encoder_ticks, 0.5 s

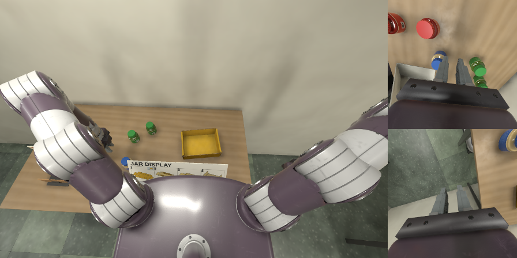R joints 57 28 37 115 -11 0 -37, 207 -411 161, 0 0 -100, 16 99 0, 24. L joints 43 39 27 98 2 16 -133, 331 437 161, 1 -1 -100, 100 4 1, 22. Torso joints 856. Base. Camera 9 2 916, 51 1 -86, 3 -100 0
2694,2367,2470,3360,1923,2043,1630,24,2536,2491,2357,3165,2072,2226,537,22,856,0,0,2048

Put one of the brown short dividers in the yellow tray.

2694,2366,2471,3359,1923,2044,1630,24,2731,2556,2333,3083,2047,2266,350,22,856,0,0,2048
